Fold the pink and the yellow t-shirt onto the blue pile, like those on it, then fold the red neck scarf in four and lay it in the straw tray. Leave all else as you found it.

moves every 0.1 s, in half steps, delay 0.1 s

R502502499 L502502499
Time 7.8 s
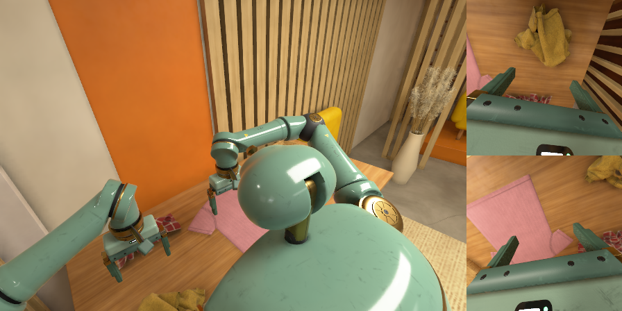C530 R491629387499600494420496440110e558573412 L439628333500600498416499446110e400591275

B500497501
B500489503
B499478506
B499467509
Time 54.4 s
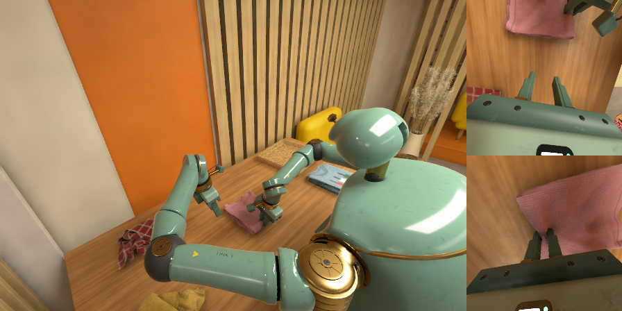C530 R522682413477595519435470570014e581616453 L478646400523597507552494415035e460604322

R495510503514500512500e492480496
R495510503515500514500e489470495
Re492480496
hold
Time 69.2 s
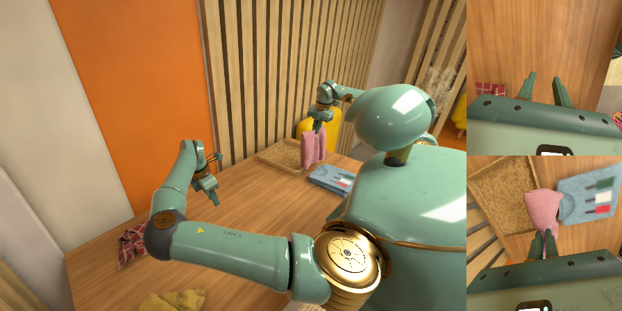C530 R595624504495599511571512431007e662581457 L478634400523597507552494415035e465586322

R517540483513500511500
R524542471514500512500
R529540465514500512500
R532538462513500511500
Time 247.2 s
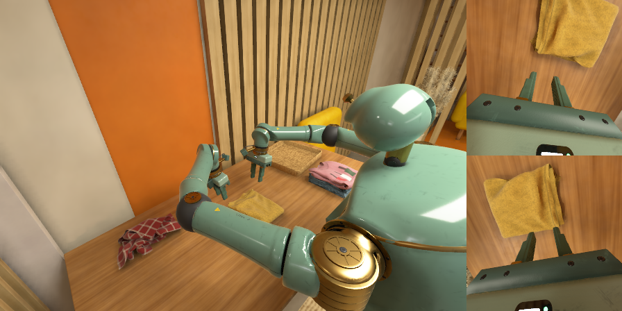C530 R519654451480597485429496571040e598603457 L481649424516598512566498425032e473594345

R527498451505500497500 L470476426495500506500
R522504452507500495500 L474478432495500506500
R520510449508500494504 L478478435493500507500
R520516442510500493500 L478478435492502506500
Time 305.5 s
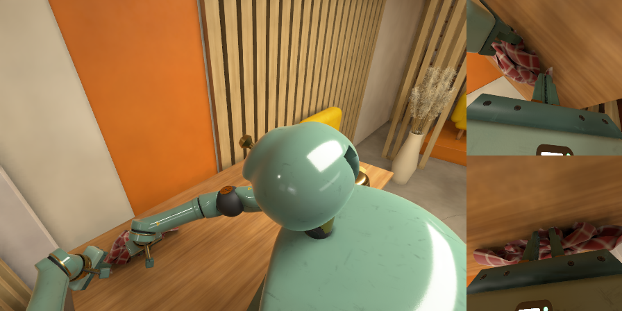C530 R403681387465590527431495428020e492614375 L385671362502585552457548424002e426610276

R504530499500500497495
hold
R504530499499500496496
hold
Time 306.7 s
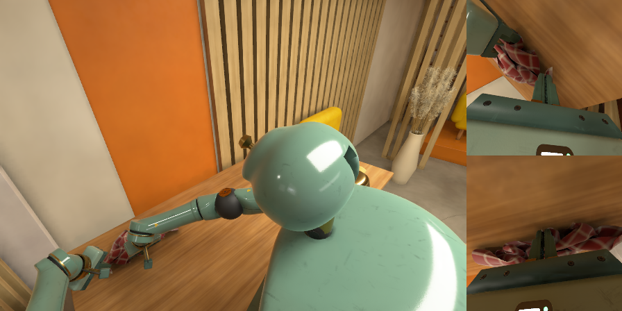C530 R402681386465590528431495428004e492614372 L385671362502585552457548424002e426610276

hold
hold
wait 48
R515514504500498497500 L501504502496498505500
R525498507501498494500 L504494502493498507500
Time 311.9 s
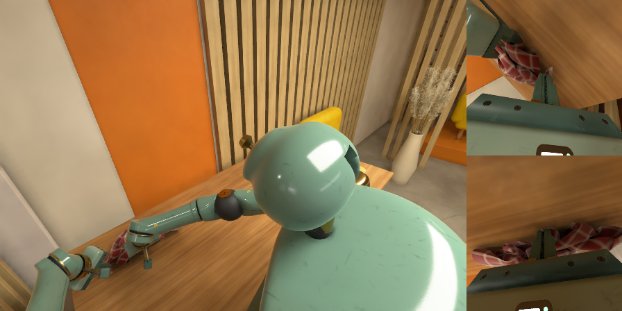C530 R402681386465590528431496428004e491614371 L385671362502585552457548424002e426610276

R527480510501498494495e509468555 L510484503491498509500
R530466508501496494500 L512478499493498510500
R534464510501496494500 L512478499493498510500
R533464516501498494500 L512478504493498507500
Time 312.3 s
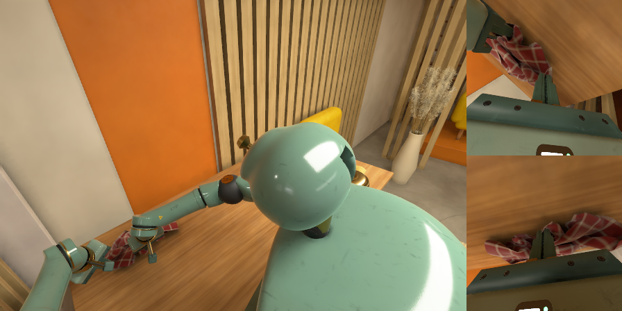C530 R408675387468590528433499426002e494608385 L386666363494588547455540420002e424604274

R534460520501498494500 L515474504493498507500
R537456525 L518470504494500509500
R540454528500498497500 L519464506496502508500
R542452532499498496500 L520458508493502507500
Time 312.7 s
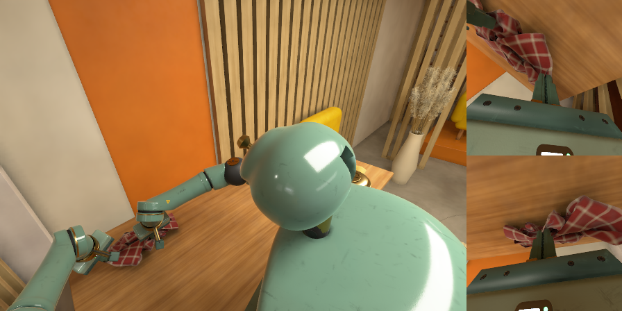C530 R416663393470591528434501425002e500596399 L390657364487590543453532418002e423596273

R543450533 L521454509493502507500
R546450534498498497500 L525454511495502506500
R547446535e545462546 L525452511493502507500
R546444534500498497500e542464539 L525450511493500507500
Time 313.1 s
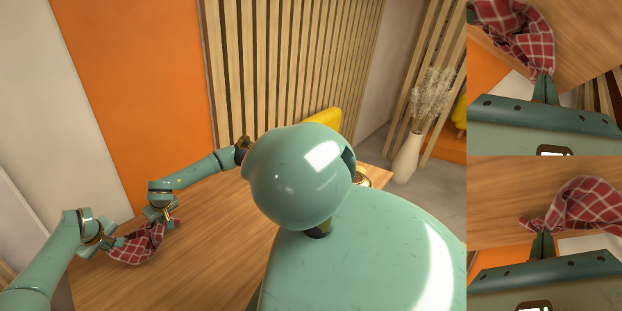C530 R425650400471592527435502424002e509587410 L394645366483591539450526417002e424586275

R545444532499498496500 L526450509493502507500
R544448530499498496500 L525452507495502506500
R541448527 L523454508495502506500
R540448525499500498500 L523454511493502505500
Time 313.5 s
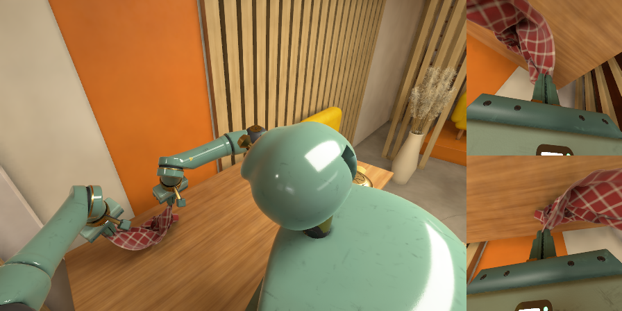C530 R435636407472592526437503423002e518579417 L399632368478591535448519417002e426577277

R539446524498500497500 L521452509494502502500
R539446521498500497500 L523452508494502502500
R540446518498500497500 L523452508494502502500
R540446518 L525452507494502502500
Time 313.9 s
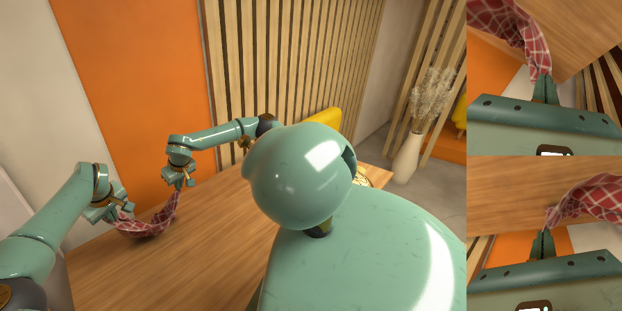C530 R443622412473593525437502422002e527571420 L404619370477592531446514417002e430569281

R540446518499500498500 L526452506495502503500
R542446517498500497500 L527452508495504503500
R542444517 L526452509494504502500
R535450515499502498500 L523456508494502502500
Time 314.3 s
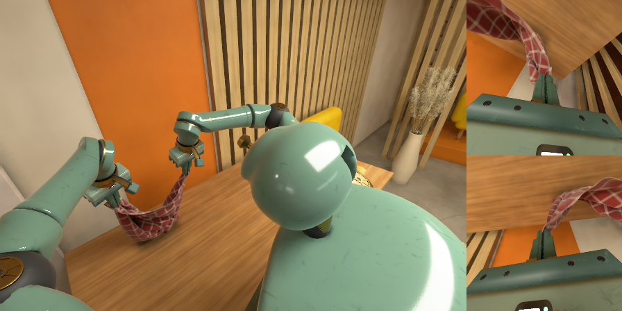C530 R451610416474594523437502422002e534565422 L409608371476593528445510417002e433563284

R521474509499502498500 L513476505
R507498503499500498500 L506498501
hold
hold
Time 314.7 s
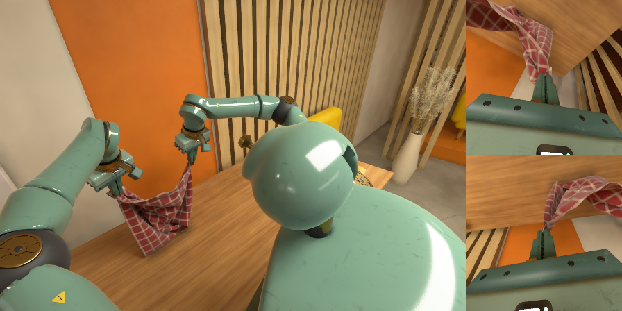C530 R456602418476594522437502423002e539561422 L412600373475593525444507418002e437558287

L502508499500500503500
hold
L500510500500500500500
hold
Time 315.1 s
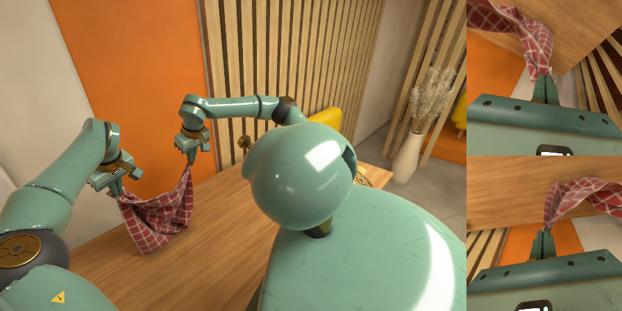C530 R456602418476594522437502423002e538561422 L412600373474593525444507418002e437558287

hold
hold
hold
hold
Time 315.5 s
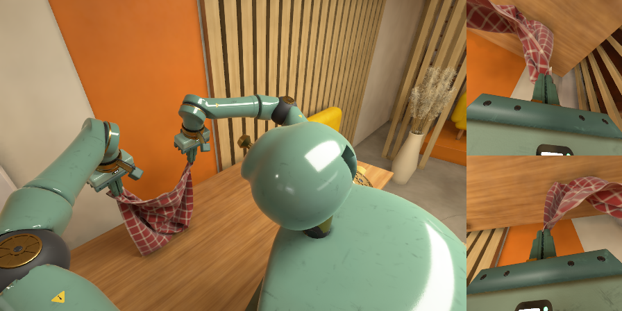C530 R456602418476594522437502423002e538561422 L412600373475593525444507418002e437558287

hold
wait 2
R496494498500498503500 L502492482500496503500
R492478496498498504500 L502476464500494503500
R490470493498498504500 L503470459500494503500
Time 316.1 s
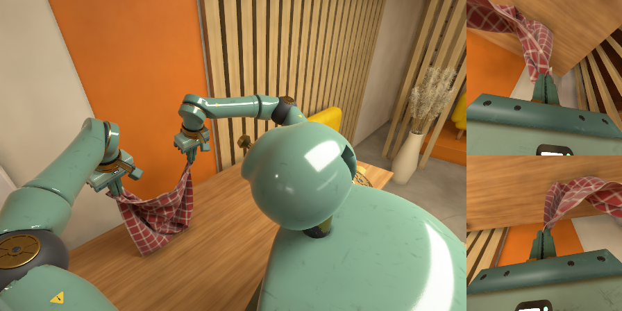C530 R455601418475594522437501422002e538560421 L412599372474593525445507417002e437557286

R488474494498498504500 L503474459500492503500
R488474496499498506500 L502474462500492503500
R489472495499496506500 L503472463497492502500
R490472493498496504500 L502472462497492502500
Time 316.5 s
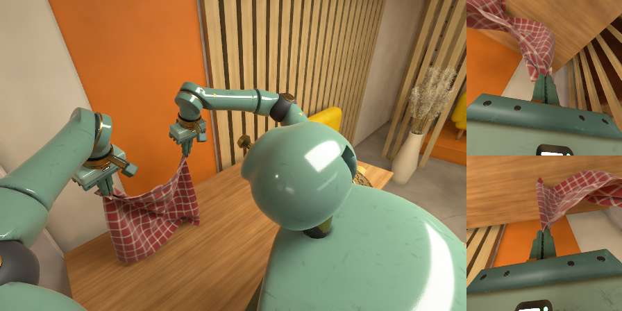C530 R452592417471594520438498421002e537557419 L412591363470592524449506414002e437552278

R489474495498498504500 L502474462500492503500
R488474496499498506500 L501474463500492503500
R490476497499498506500 L502476464500494503500
R496488498 L501488477498496501500
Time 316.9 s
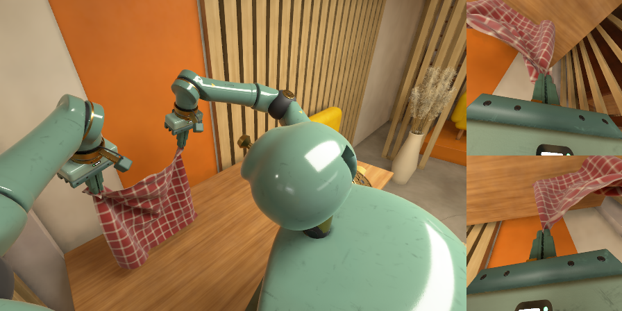C530 R449583416467593518441494420002e536553416 L413582354467592521455504411002e439545270

hold
hold
hold
hold
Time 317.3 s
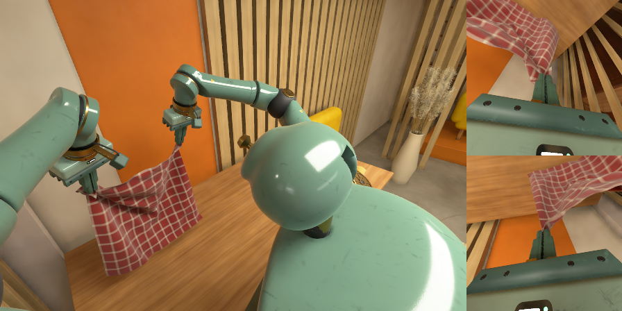C530 R449582416467593517441494420002e535553416 L412580352466592520456503410002e439545270

B499497498
B497489494
B495480488
R507508507498498501500 B494472483
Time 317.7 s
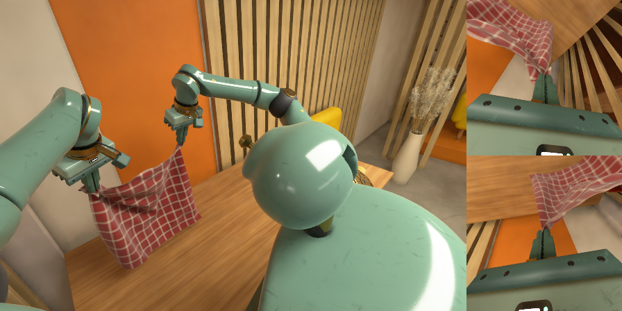C530 R451582417467593518440494420002e538553418 L414581354467592520455503411002e441545272

R505508504 B492465479
Re495508503 L503508500 B489459476
B488454473
B488452471
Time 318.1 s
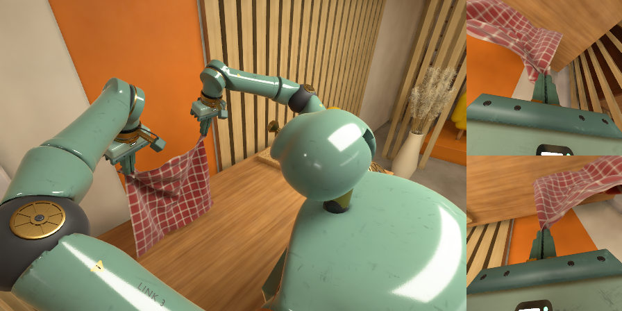C530 R474582437468593519435494424002e564554433 L433580377468592522449503414002e455545296

B487450470
B487450471
R503508498 B488453472
B489457474
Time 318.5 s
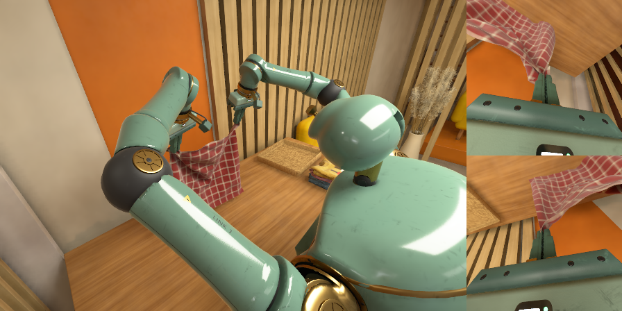C530 R502582457470593522429493430002e587554443 L456580399470592525442503418002e469545314

B490462477
B492468481
B494476486
B496485491
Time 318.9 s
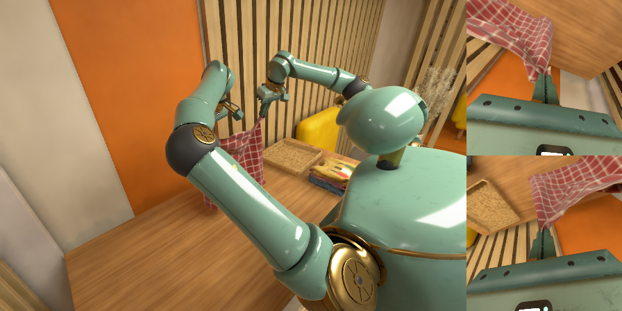C530 R529582473471593524424493435002e614554453 L479580419472592527436503423002e486545334

hold
hold
hold
R502508499500502500500
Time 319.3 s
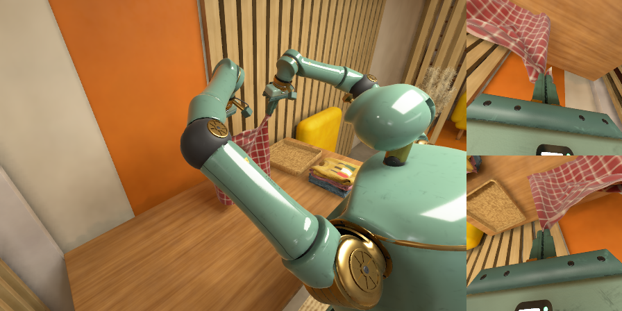C530 R532582474472593525423494436002e616554454 L481580421472592527435503424002e487545335

hold
hold
hold
hold
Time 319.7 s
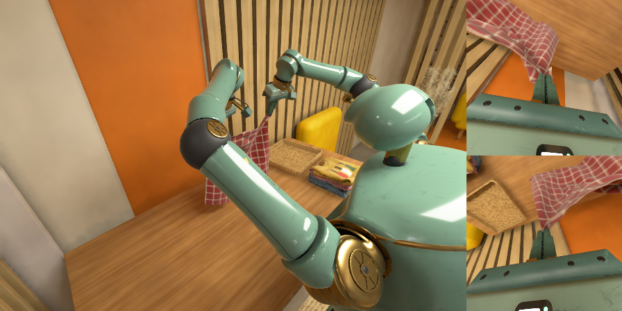C530 R533582474472593525423493437002e616554454 L482580421472592527435503424002e487545335

hold
R502502499 L502502499
hold
hold
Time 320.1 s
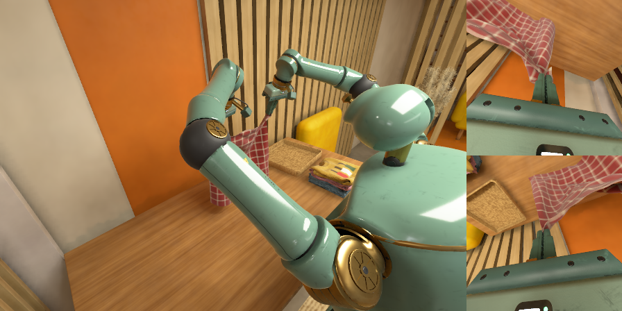C530 R532581474472593525423493437002e616554453 L482580421472592527435503424002e487545335

hold
hold
hold
hold
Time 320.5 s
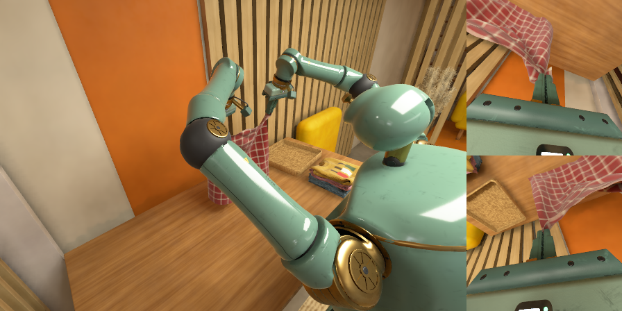C530 R532581474472593525423493437002e616554453 L482579421472592527435503424002e487545335

hold
hold
hold
hold
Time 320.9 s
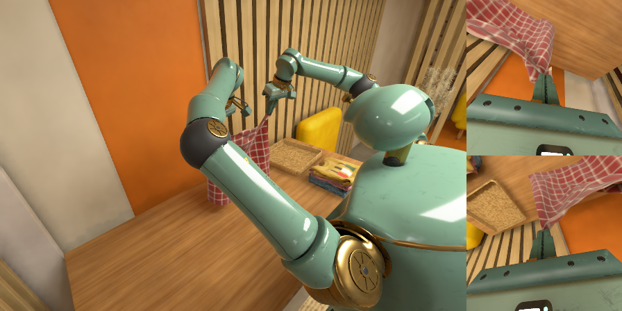C530 R532581474472593525423493437002e616554453 L482579421472592527435503424002e487545335

hold
hold
hold
hold
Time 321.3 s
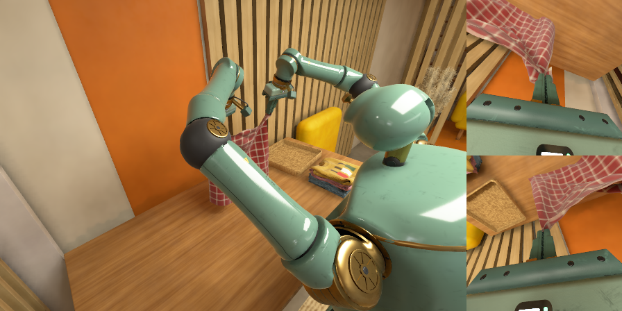C530 R532581474472593525423493437002e616554453 L482579421472592527435503424002e487545335

hold
hold
hold
hold
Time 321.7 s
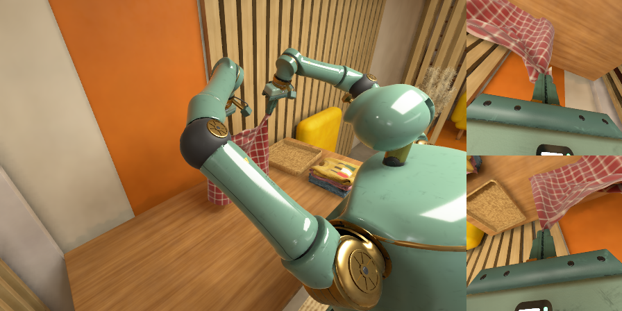C530 R532581474472593525423493437002e616554453 L482579421472592527435503424002e487545335

hold
hold
hold
R497510500493512505500 L502510503504490492500
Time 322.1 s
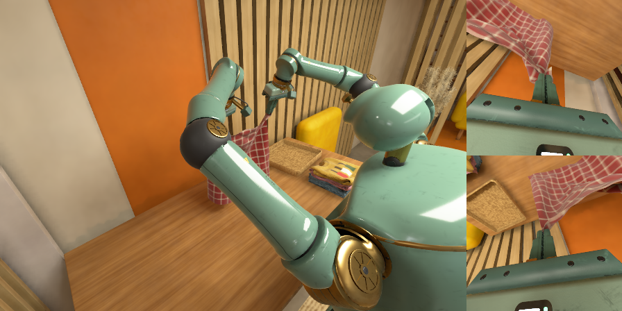C530 R532581474472593525423493437002e616554453 L482579421472592527435503424002e487545335

R496510501487522509500 L503510510508480487500
R495512503485524510500 L502512513508476484500
R495512503488526511500 L504512512510476483500
R497510502488526511500 L504510512511476485500
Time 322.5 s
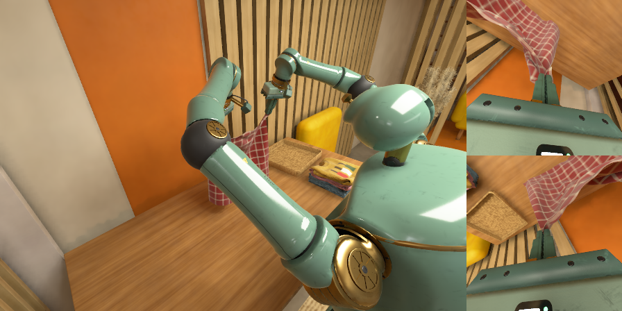C530 R531582475469593521414482453002e615555454 L482580425478593529450515415002e487547337

R496510501486526512500 L501508512511476485500
R497512502485526510500 L500510510510476483500
R497510502485524510500 L500510510510476483500
R497510502486524512500 L499510508510476483500
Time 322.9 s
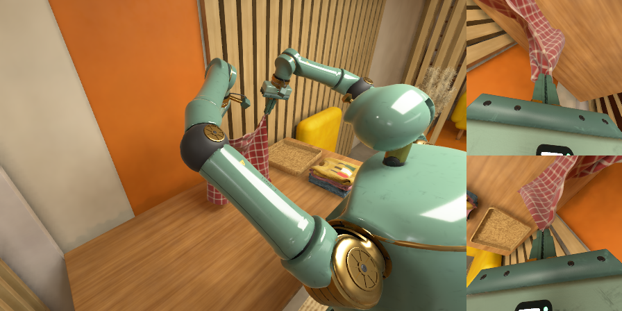C530 R530582475465592517408470473002e615557455 L482580428484593533470527409002e486549339

R495510503486526512500 L499510506510476483500
R495508503485526510500 L499510506511476485500
R495508503487524509500 L497510507508476484500
R498510504486522508500 L496510505506480481500
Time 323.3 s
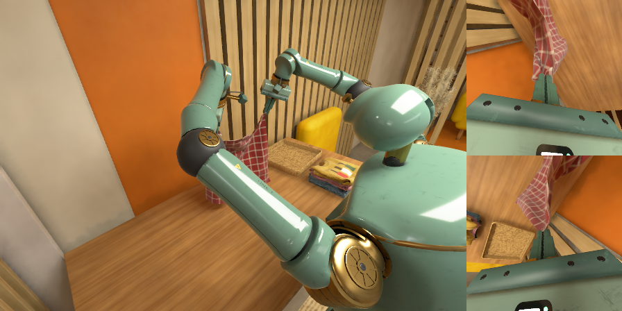C530 R529582476462591514408462493002e614559456 L482580430488592537489536407002e484551338

R499510506485520506500 L496510505505482479500
R496508505483520504500 L493510505504482478500
R496508505485520503500 L493510505504484478500
R497508507485520503500 L495510503505484477500
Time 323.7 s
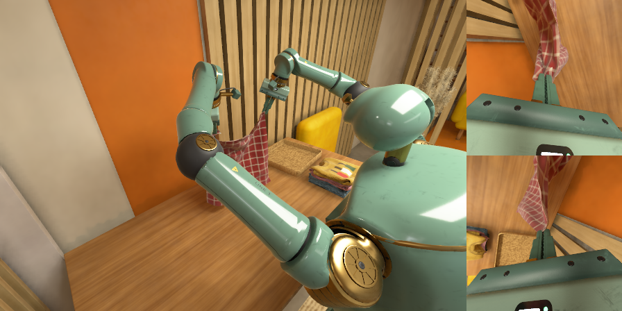C530 R528583477460591509410459515002e613560456 L480580432500592539510539408002e483554340

R497510507485520503500 L495508503505484477500
R497510507485520503500 L491508501504484478500
R497508507483520504500 L491510501503484476500
R497506507483518504500 L491510501504484478500
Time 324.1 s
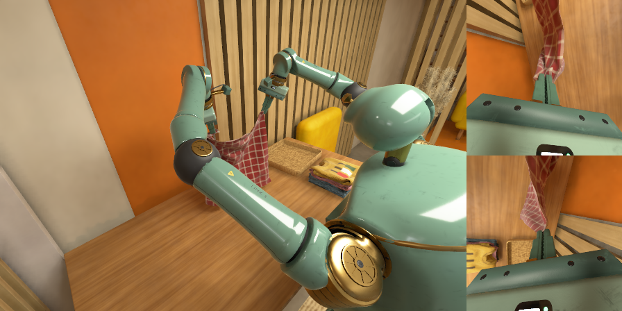C530 R528583478459591505414460532002e611561456 L479579433510590542527539412002e481556340

R500508507485518503500 L491510501504482478500
R500508507486520505500 L490510500504482478500
R500508510485520506500 L490510500504484478500
R500510510483520504500 L490508500505484477500
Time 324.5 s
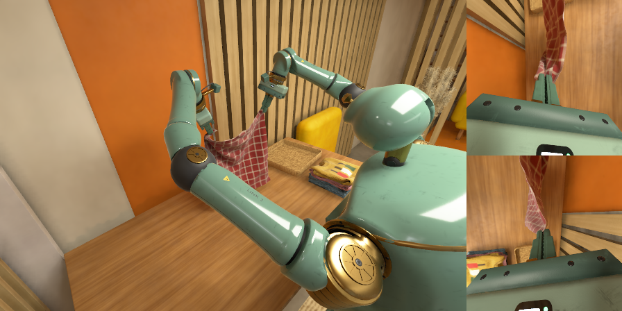C530 R527583480456590500422462549002e610562456 L476579433520586547545535417002e479560339

R500510510485520503500 L487508499504484475500
R500510510485520503500 L486510498503484476500
R501510512485518503500 L489508498502484479500
R502508506491510501500 L494508499504490488500
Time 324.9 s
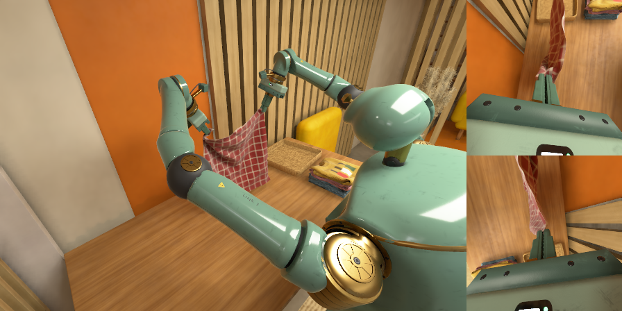C530 R527583482453588495432468566002e608564456 L473579434530580553562526426002e476564338

R501508502498504501500
L500508497500500500500
R502508499500500500500 L502508499
hold
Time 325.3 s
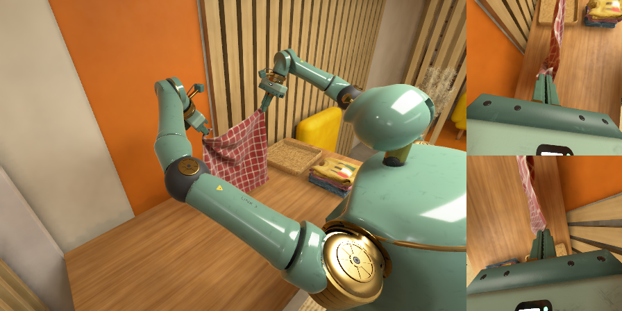C530 R527583482453588495433468568002e608564456 L472579434530579554563526427002e476565338

hold
hold
hold
hold
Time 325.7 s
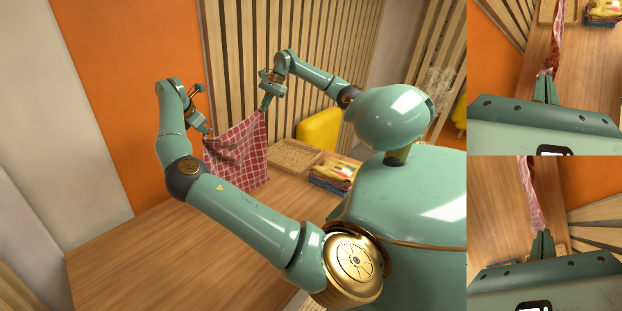C530 R527583482453588495433468567002e608564456 L472579434530579554563526427002e476565338

R503508498
hold
hold
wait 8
R524524478499500498500 L520524473498498501500
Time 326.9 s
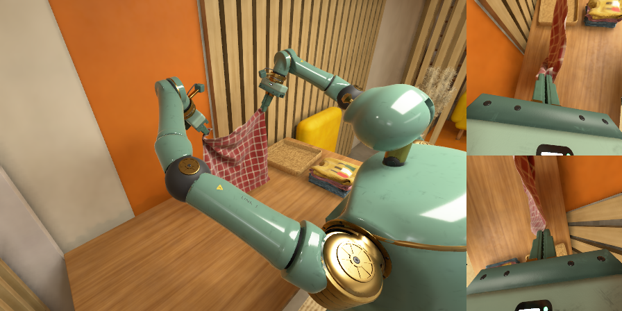C530 R527583482453588495433468567002e608564456 L472579434530579554563526427002e476565338

R546538458500500497500 L539540448495498503500
R556542448502502496500 L546544438494500502500
R557544445500502493500e565532520 L546546438491500501500
R556550443496500491500 L549552438488498501500
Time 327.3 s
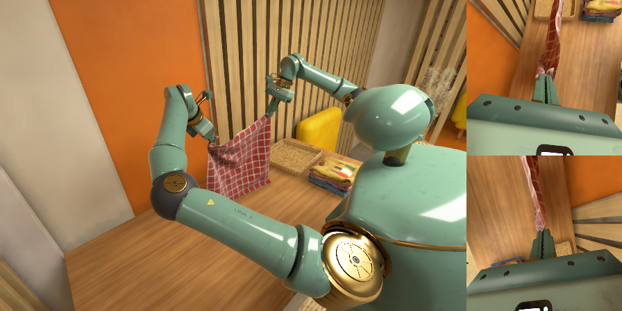C530 R535588475454589497433468568002e620568461 L479584425528581552563525427002e470568327

R556556441495500489500 L552556439487498502500
R558558437496502488500 L555558436485498503500
R558558437496502488500 L556560433484498502500
R552558441496500488500 L551560437484498502500
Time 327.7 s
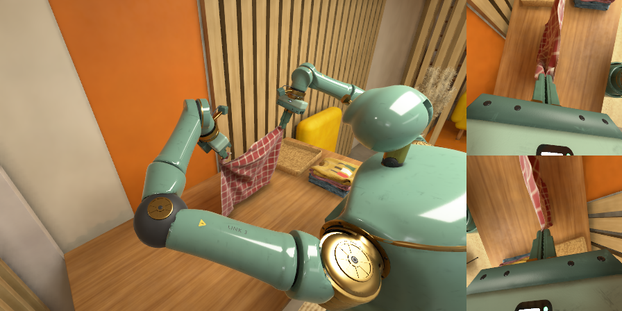C530 R549599461462592496432475569002e634576464 L492596410525586544564519426002e466571314

R548556444495500489500 L550560443484498502500
R548554446496500491500 L548554446484500502500
R546552450496500491500 L545550449486500500500
R544552452496500491500 L541550451488498501500
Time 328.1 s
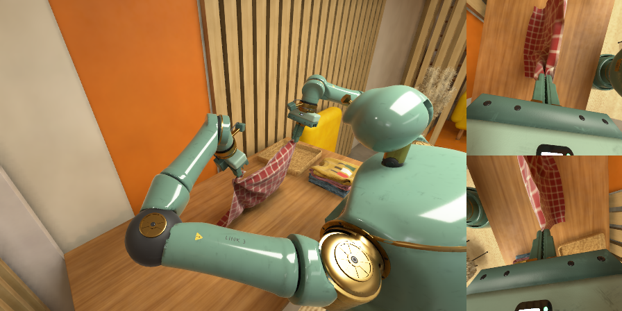C530 R559608450467594494431480569002e640580464 L502606399523591536565513425002e466573310

R543550450496500491500 L541550454488500501500
R541548451496500491500 L541550454488500501500e500504493
R536546455497500492500 L538548456488500501500e499502491
R536544457497500492500 L536544457488500501500
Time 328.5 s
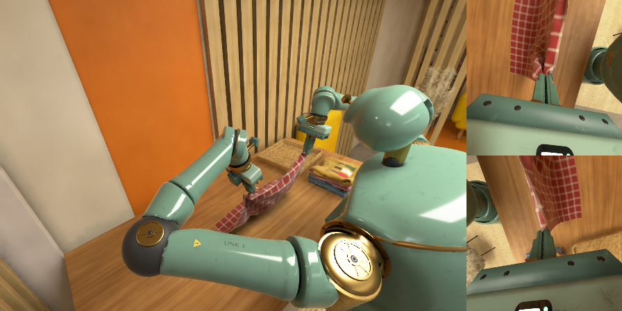C530 R569618438474596492430487570002e647584463 L512616388522594527565507425002e465575307

R535544460494500492500 L535544460488500501500
R533542464494500492500 L533540464488500501500
R531538468497500492500 L530536466490500500500
R519524482 L518526477493500500500
